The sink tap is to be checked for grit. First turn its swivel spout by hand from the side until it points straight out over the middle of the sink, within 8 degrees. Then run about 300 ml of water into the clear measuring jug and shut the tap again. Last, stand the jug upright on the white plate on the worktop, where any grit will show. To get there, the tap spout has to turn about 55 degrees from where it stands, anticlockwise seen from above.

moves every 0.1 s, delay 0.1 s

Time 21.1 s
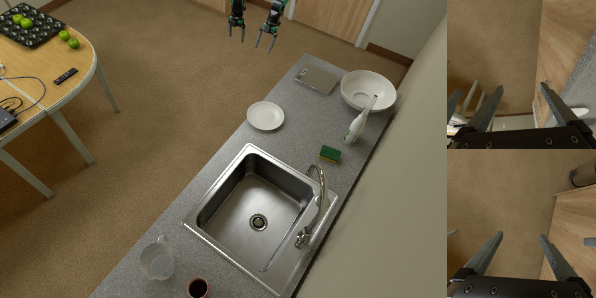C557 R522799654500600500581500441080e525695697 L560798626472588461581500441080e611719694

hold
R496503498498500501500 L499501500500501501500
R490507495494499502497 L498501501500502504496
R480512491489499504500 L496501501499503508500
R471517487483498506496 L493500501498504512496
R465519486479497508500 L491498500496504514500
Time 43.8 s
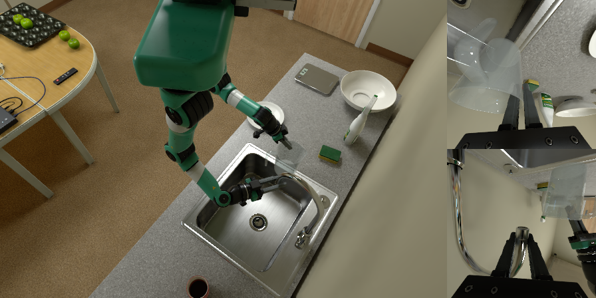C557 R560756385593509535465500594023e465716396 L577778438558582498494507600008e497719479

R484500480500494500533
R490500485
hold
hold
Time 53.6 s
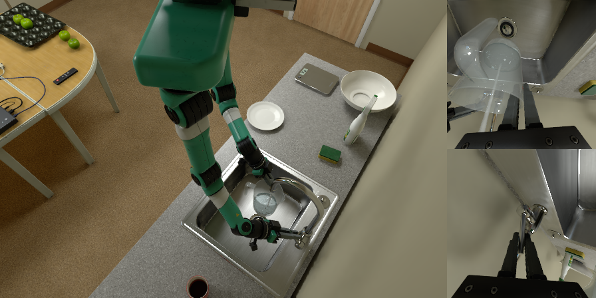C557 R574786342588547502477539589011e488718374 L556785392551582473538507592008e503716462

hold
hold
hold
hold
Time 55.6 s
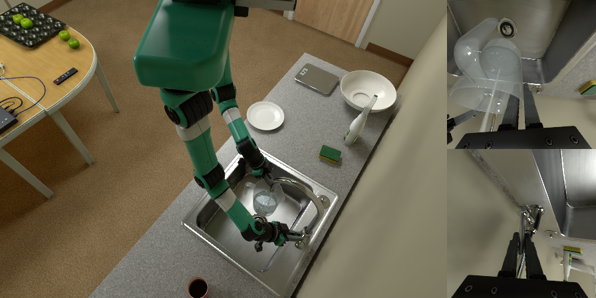C557 R577785340577563510470521593011e492717371 L556785392551582473538507592008e503716462

R513501492512501517500
R512501493508501511500
R510501495
R508501496
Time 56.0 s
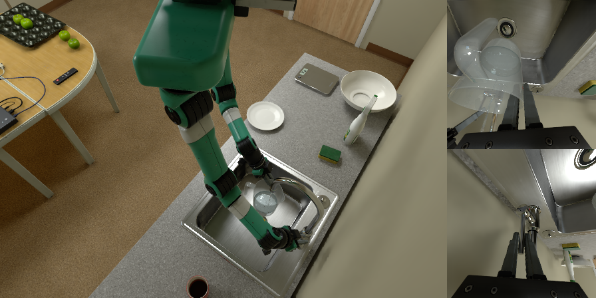C557 R580785337564574520468501595011e501713362 L556785393551582473538507592008e503716462

L501499500
hold
hold
hold
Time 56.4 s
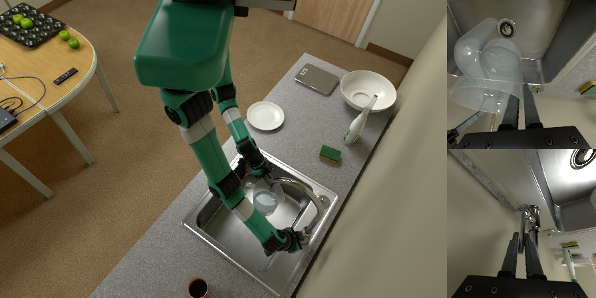C557 R581785337562575522468498595012e503712360 L556786393551582473538507592008e503716462

R501499500500500500500
hold
hold
hold
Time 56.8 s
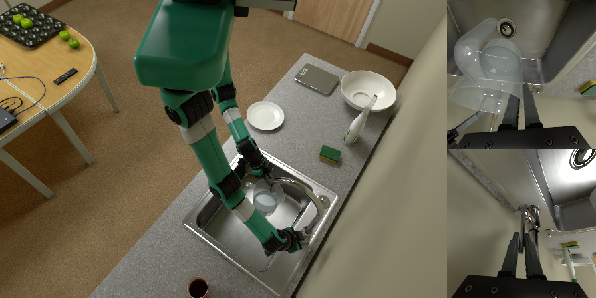C557 R581785337562576522468498595011e503712360 L556786393551582473538507592008e503716462

R501500500500500500500
hold
hold
hold
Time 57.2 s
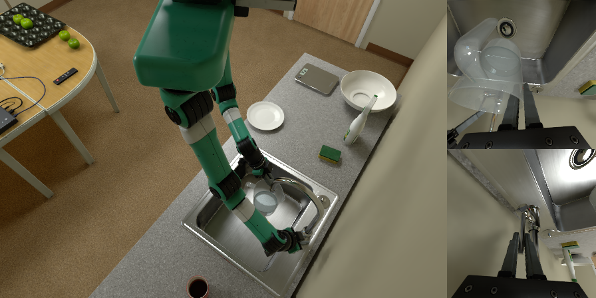C557 R581785337561576523468497595011e504711360 L556786393551582473538507592008e503716462

R500500500500500500522
hold
hold
R500500500
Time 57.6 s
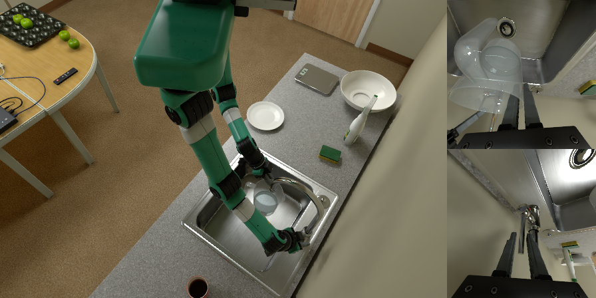C557 R581785337561576523468497595028e504711360 L557786393551582473538507592008e503716462

R499499499499500500500 L499499502
R497494497497500499500 L499498510499497500500
R491487495 L499497521499494500500
R481477494498501499500 L498496535500489500500
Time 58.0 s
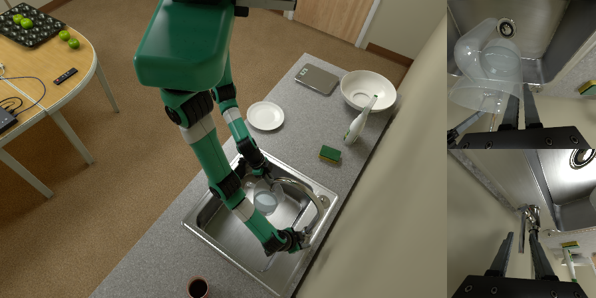C557 R581784336562576522468498595033e503712360 L556786393551582473537507592008e503716463

R473469492499501499505 L498495547500486500500
R468465492 L497494557500483500500
R470466493500500500515 L497494563499481500500
R481473496 L496493566499479500500
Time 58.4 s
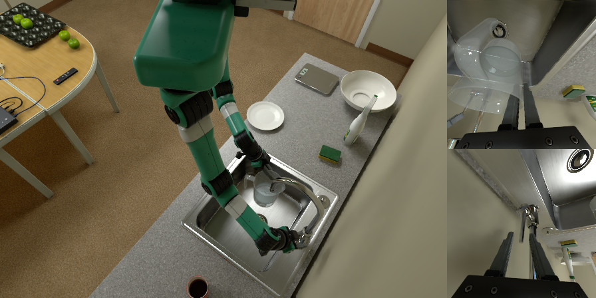C557 R574776334563575520469500595036e496715365 L556784406554582480525507596008e499718471

R492481499 L496493567499479500500
L496493568500478500500
L496494568500478500500
L496494568500478500500
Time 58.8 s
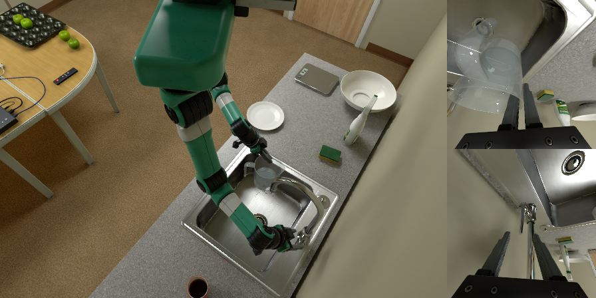C557 R570769333562575520469500595048e493716367 L555783426557582492504507600008e494719484

L496493568500478500500
L495493568500478500500
L494493568500478500500
L494493568500478499500
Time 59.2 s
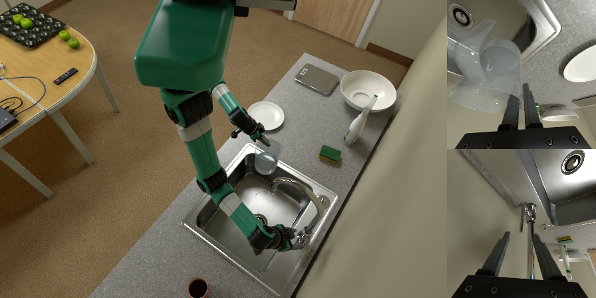C557 R570769333562575520469500595048e493716367 L553781447557582505481507598008e488717493

L494493568500478499500
L495493568500477499500
L495493568500477500500
L495493568500477500500
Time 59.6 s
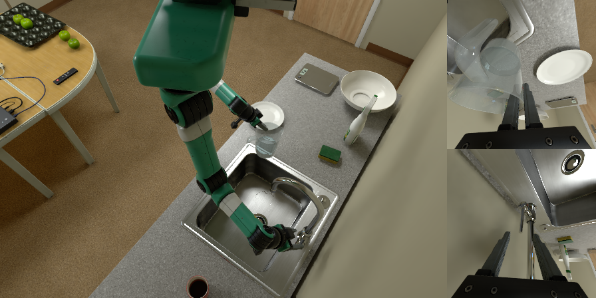C557 R570769333562575520469500595048e493716366 L552779467554582518459507591008e479715499

L495492568500476500500
L495492567500476499500
L495492567500476499500
L496492567500476499500
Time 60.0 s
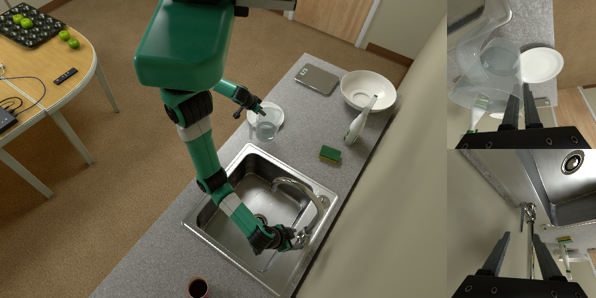C557 R570769333562575520469500595048e493716367 L550777488547582531438506578008e468712494

L496492566500477499500
L497492562500478499500
L498493555500480499500
L499494544500484499500
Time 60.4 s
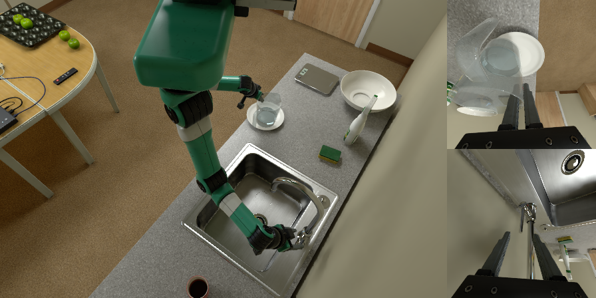C557 R570769333562575520469500595048e493716367 L549775508538582542421506560008e466713480

L500495533501488499500
L500497520
L501498511500496499500
hold
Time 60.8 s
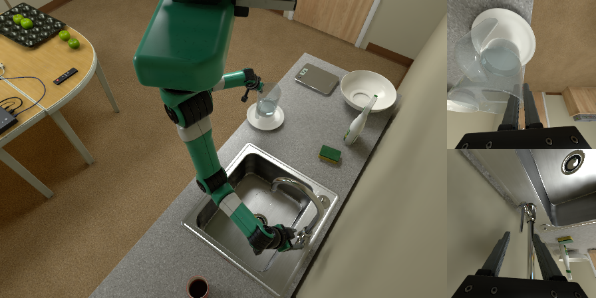C557 R570769333562575520469500595048e493716367 L548774520532582548412506548008e471714475

hold
hold
L500498500500500499500
L500500499
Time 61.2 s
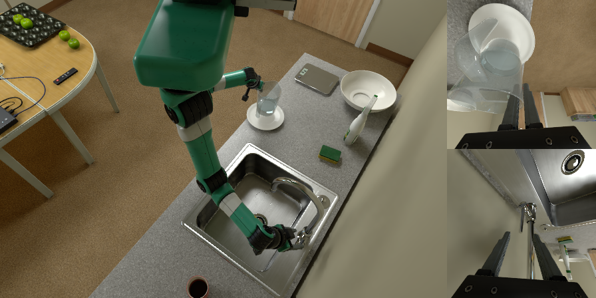C557 R570769333562575520469500595048e493716367 L548774521531582548412506546008e472715474

L500506497
L501514495
L501521494
L501524494
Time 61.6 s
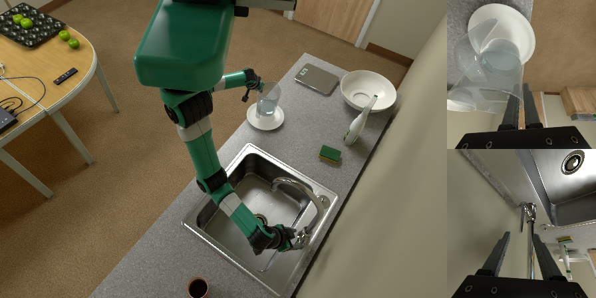C557 R570769333562575520469500595048e493716367 L548776520531582548412507546008e472715475

L500523496
L500520497
L500516499
L500512499
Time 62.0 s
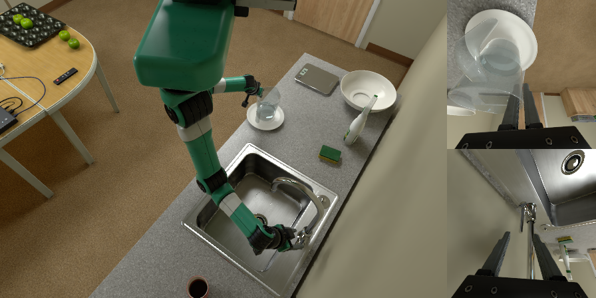C557 R570769333562575520469500595048e493716367 L549783519532582548412507547008e473715476

L500507499
hold
hold
L500500500
